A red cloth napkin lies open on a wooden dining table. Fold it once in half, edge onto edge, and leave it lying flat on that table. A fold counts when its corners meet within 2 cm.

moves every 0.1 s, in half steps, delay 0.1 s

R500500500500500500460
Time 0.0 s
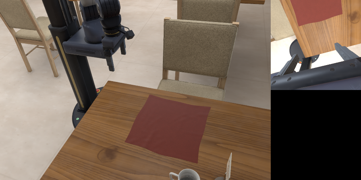C542 R469633440500600501464500407110e444531508

R502508490500500500460
R504522474500500500460
R507538454500500500460
R510552435500500500460
R513560427500500500460
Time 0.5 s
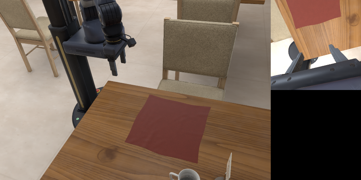C542 R471641431500600501464501407069e447537498

R512564426500502500460
R510564426497502499463
R511564428
R512564430
R512566430
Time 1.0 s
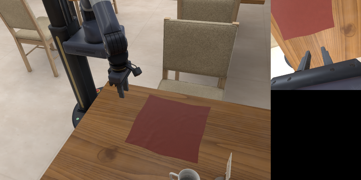C542 R474658411500600501463501407024e452554478

R511566433
R511568433
R511568433
R511570437
R510574442497502499500
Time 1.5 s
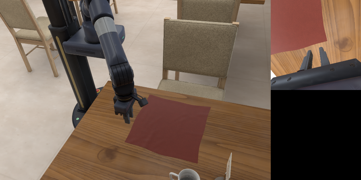C542 R477677392500600501463501407023e456578463

R508578447
R505572459
R503558477498502501500
R502532490
R501512497
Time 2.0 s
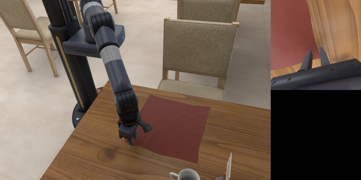C542 R479694383500600500462500408023e457600457

R500500500499500498500
hold
hold
R501500502
R500506500
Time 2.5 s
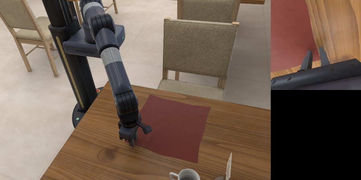C542 R479695383500600500462500408023e457601457

R500510500
R500510500
R498510501
R499510503
R499498503
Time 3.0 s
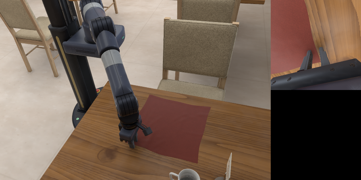C542 R479697382500600500462500408023e457603456

hold
hold
hold
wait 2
R500500500
R501504502
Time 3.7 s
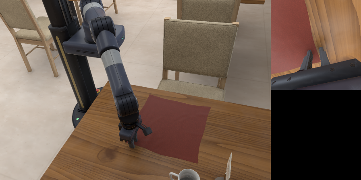C542 R479697382500600500462500408023e457603456

R501504508
R503504512498500501489
R504504516
R504504514500500500483
R502504510
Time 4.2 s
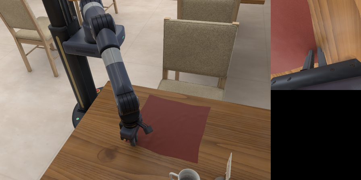C542 R479697384500600499462499408012e458600457

hold
hold
R500502504
R500492504
R500480506
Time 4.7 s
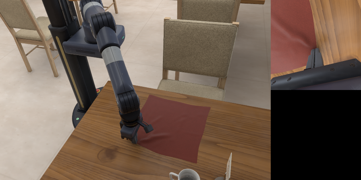C542 R480696385500600500462500408000e458599457

R503466512
R504460516
R503474512
R500490506
R499498503
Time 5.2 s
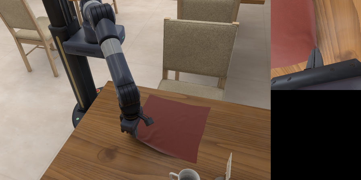C542 R481690388500600500462500408000e458591459

hold
hold
hold
R499498503
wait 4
R505472517494500502500
R513446536489500505500
R523432555483500507500
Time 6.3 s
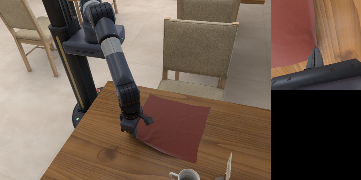C542 R481686390499600497462497408000e459582462

R527438571483500507500
R535448583482500508500
R536464591482500508500
R537482595483500507500
R537494595483500507500
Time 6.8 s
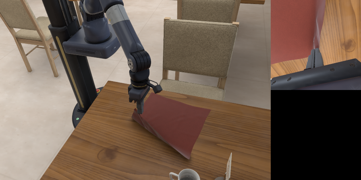C542 R490673411492598480463479410000e466558480

R539508594484500509500
R539522594484502509500
R535536589483502507500
R534546586483500507500
R530558578483500507500
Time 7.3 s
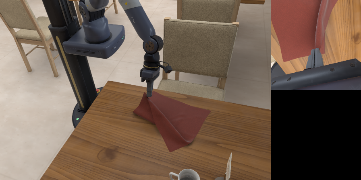C542 R500679435485592465465462415000e479555492

R527566569483500507500
R517556547489502505500
R509538527492502501500
R503520512
hold
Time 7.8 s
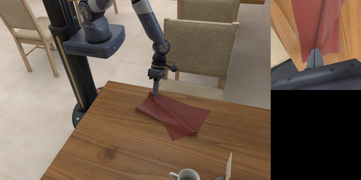C542 R506693449481587454466450420000e491564496

R500498500500500500500
hold
hold
R502490504500506500500
R506482510500510500500
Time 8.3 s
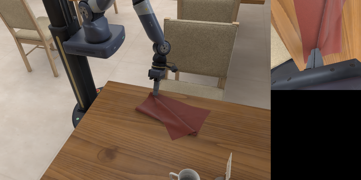C542 R506693449480587454466450420000e491564496

R511484515500514500500
R514496518500516500500
R513510516500516500500
R510518513500512500500
R503512507500508500500
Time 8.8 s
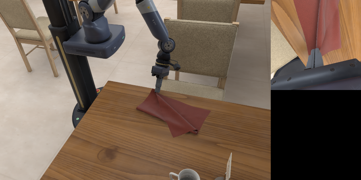C542 R509692453474587457456450426000e495566499

R499504503
hold
hold
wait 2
R498498501500500500513
hold
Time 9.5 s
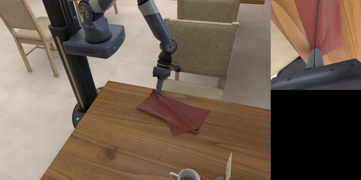C542 R510693453473587458454450427001e495566499

hold
hold
R502492504
R506476510
R506466510501504497510
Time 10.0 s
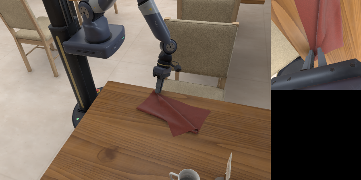C542 R510692454473587458454450427013e495565500

R504466498505512491500
R503470477508520488500
R506470452512526486500
R510474431513528484500
R512480415512526482500
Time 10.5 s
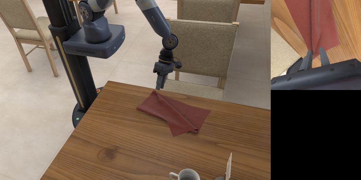C542 R512684449475591466441458431023e490560498

R515488405511526485500
R513496401509526485500
R515504401509526485500
R513508401511524485500
R514514403511524485500
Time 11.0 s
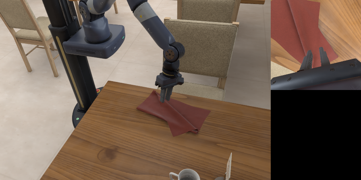C542 R517682422483597483419476447023e483574480

R515520405510526483500
R513526417510528483500
R510532431510528483500
R507532454508524484500
R503526475506518489500
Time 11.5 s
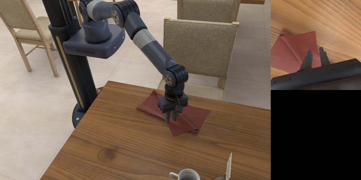C542 R520689401494600496406493466023e481597468

R501516491503512492500
R501506497
R500498500499502498500
hold
hold
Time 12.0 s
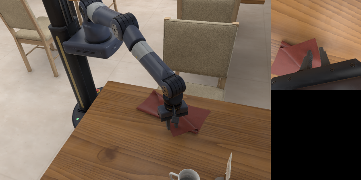C542 R520693397500600500403500475023e479606466

hold
R498498501
R497502499
R497508499
R499510498
R499508498
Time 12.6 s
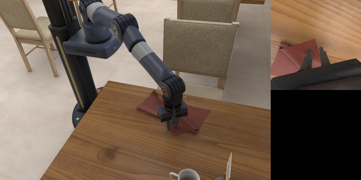C542 R520694397500600500403500475023e479608465

R497510499
R497508499
R500510500
R501510502
R499510503
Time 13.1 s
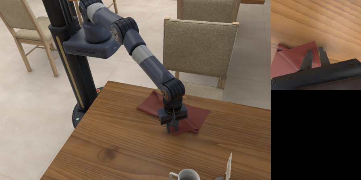C542 R520697396500600500403500475023e479612465

R499498503
hold
hold
hold
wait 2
R498500501
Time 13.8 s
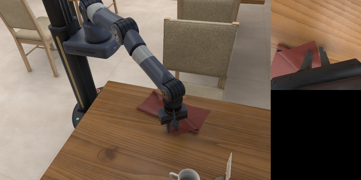C542 R520697396500600500403500475023e479611465

R499504503
R503504503
R510504504500500500488
R513504505
R511504506501500502479
R504504505
hold
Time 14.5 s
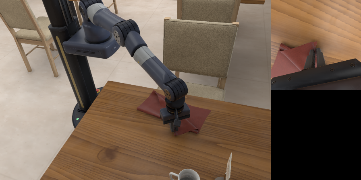C542 R523697397500600500403500475002e480615466

hold
R499502503
R500492504
R502480506
R509464505
R512460508
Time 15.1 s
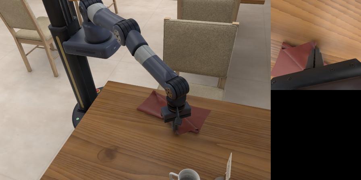C542 R524693397499600500403499475002e480612466

R508472508
hold
hold
R500498500
hold
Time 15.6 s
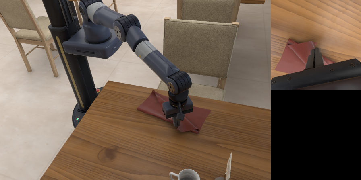C542 R525690398499600500403499475002e481609467

hold
R506474508495492504500
R513450516490484508500
R524438527488476514500
R529446533489474515500
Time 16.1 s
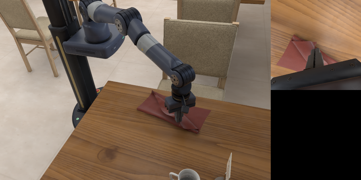C542 R527683400496600495406494467002e483602469

R533456538487474516500
R535466542487472516500
R541480546487472516500
R543492547487472516500
R544506544487472516500
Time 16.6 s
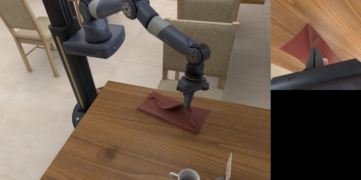C542 R539675412483596479421474444002e493589481

R546516542487472516500
R547530539487472516500
R547542535487474516500
R547556530486474514500
R547562524488474514500
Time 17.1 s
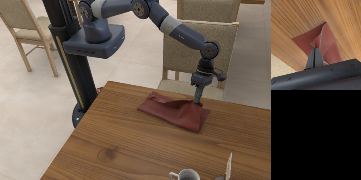C542 R552685422476590463443456431002e504598490

R534552514491478510500
R523538508494486507500
R510518502497492503500
hold
hold
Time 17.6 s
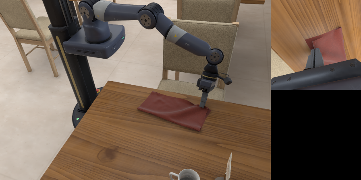C542 R558693424475586456454449427002e507610493

hold
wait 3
R499498498
hold
R498498501
hold
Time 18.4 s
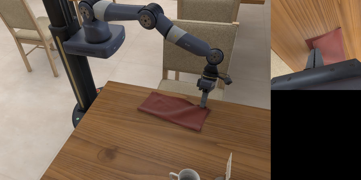C542 R558693424475586456454450427002e507610493

hold
hold
R498498501500500500511
hold
hold
